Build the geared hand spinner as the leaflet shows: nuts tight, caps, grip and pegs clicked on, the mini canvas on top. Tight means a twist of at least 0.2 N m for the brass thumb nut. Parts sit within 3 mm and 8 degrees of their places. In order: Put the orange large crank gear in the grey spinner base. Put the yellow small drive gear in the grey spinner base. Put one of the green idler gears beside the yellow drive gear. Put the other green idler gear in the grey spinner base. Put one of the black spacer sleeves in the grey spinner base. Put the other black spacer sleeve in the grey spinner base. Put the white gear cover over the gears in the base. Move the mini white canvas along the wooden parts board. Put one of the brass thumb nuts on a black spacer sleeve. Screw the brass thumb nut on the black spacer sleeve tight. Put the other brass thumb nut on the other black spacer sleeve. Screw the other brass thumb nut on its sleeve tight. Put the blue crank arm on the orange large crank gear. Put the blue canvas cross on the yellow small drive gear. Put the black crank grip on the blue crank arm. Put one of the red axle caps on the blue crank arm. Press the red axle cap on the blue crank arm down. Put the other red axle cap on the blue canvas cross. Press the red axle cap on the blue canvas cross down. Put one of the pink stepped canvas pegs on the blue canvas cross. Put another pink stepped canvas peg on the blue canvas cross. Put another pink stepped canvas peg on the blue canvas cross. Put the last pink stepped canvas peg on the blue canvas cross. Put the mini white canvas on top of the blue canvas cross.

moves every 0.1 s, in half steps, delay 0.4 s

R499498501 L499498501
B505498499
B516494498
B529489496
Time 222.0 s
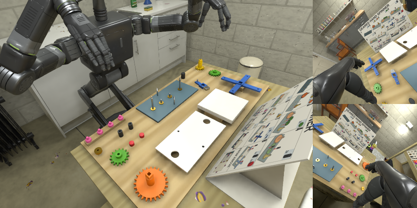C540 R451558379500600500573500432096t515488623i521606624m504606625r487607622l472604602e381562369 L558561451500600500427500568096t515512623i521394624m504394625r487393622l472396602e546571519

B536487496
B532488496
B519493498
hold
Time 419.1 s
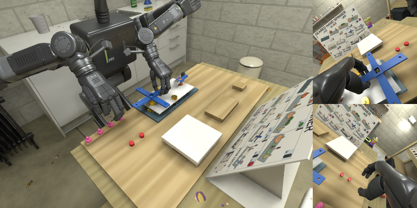C540 R459590350500600500572500430037t515521625i523573626m506572625r490540566l478539560e365559361 L496609400493599491430501571018t514470624i524436625m506436626r490457556l478459551e535539477

L500506503t503477492m500513494e496498496
Le499504496
hold
hold
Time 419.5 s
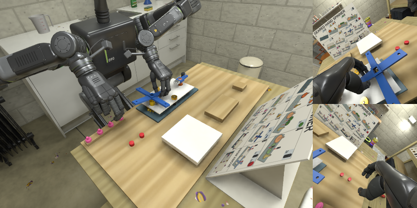C540 R459590350500600500572500430037t515521625i523573626m506572625r490540566l478539560e365559361 L496611400493599491430501571018t514470624i524437625m506436626r490457556l478459551e535540477

hold
L499484501
L500470503
L500460503t504476492i498510497
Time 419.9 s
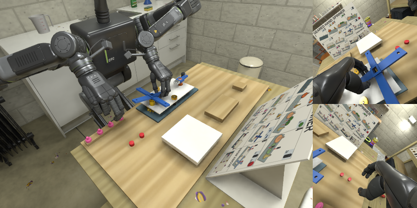C540 R459590350500600500572500430037t515521625i523573626m506572625r490540566l478539560e365559361 L496611400492599491430501571018t514470624i524437625m507436626r490457556l478459551e535540477

L500464503
L499474501
hold
L500496503
hold
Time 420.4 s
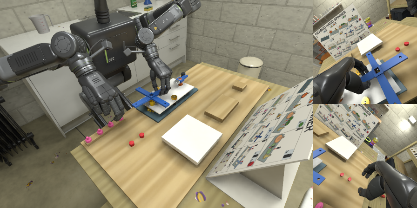C540 R459590350500600500572500430037t515521625i523573626m506572625r490540566l478539560e365559361 L496607400492599491430501571018t515470624i524436625m507437625r490457556l478459551e535538478

hold
hold
L499500501504498499500
L499502501506496497500
L499504499507494496500
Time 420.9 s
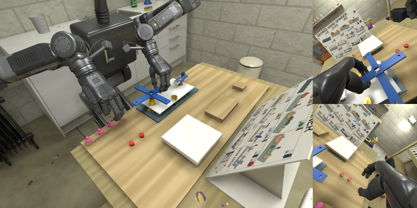C540 R459590350500600500572500430037t515521625i523573626m506572625r490540566l478539560e365559361 L496605400493599491430501571018t516470624i524436625m507437625r490457556l478459551e535537479

L500504500506494497500e484492485
L501506501
L500508503
L500508503
L500510503
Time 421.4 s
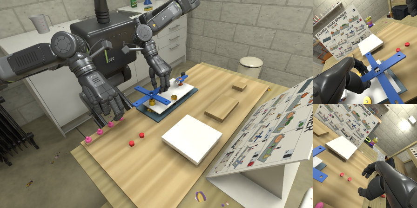C540 R459590350500600500572500430037t515521625i523573626m506572625r490540566l478539560e365559361 L496606400495600494428500570018t516470624i524436625m507437625r490457556l478459551e533537476

L500510503
L500510503
L500510503
L500510503
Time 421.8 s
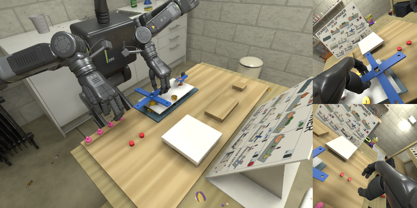C540 R459590350500600500572500430037t515521625i523573626m506572625r490540566l478539560e365559361 L496608400495600496427499569018t516470624i524436625m507437625r490457556l478459551e532537475

L500512503
L500508503
hold
hold
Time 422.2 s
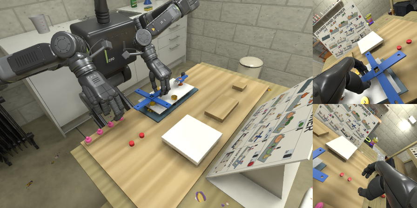C540 R459590350500600500572500430037t515521625i523573626m506572625r490540566l478539560e365559361 L496610400495600496428499569018t516470624i524436625m507437625r490457556l478459551e533538474

hold
Rt500498500i500501500m501502500 L500498503t501488497i499506499m499507498
Lt499500500i500501500m500501500
Lt500501500i500499500m500499500
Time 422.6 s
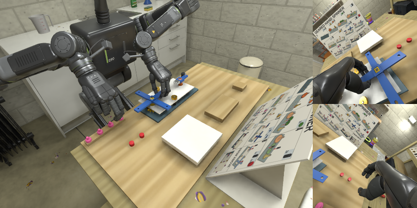C540 R459590350500600500572500430037t515521625i523573626m506572625r490540566l478539560e365559361 L496612400495600496428499569018t516470624i524436625m507437625r490457556l478459551e533539474

Lt500501500i500498500m500498500
Lt500501500i500498500m500498500
Lt500502500i500497500m500497500
Lt500508500i500492500m500492500r500502504l500500502
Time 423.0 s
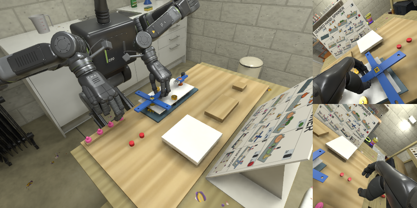C540 R459590350500600500572500430040t515519625i523574626m507574625r490540566l478539560e365559361 L496612400495600495428499569022t515472625i524435625m507436626r490457556l478459551e533539474

Lm500492500r500501504l500501503
Lr500502507l501502506
hold
Lr499500503l500500503
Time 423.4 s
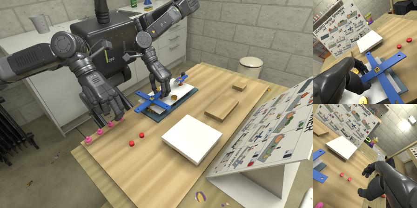C540 R459590350500600500572500430040t515519625i523574626m507574625r490540566l478539560e365559361 L496612400495600496427499569029t515475625i524431625m507431626r490458557l478459551e533539474

Lr500500502l500500502
Lr500500502l500500502
hold
R509508506 L500484503r500500502
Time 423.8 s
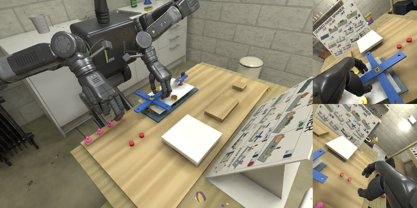C540 R459590350500600500572500430040t515519625i523574626m507574625r490540566l478539560e365559361 L496612400495600496427499569040t515480625i524426625m507426626r490459564l478460557e533539474

R521526510 L500462503500502500500
R541550515 L511444520499510499500
R555570521 L527442549500522497500e530474575
R567582524 L546456579500536497500e553490614
R567586526 L556476597501546499500e562508640
R555578521 L562496606501552499500e563532658
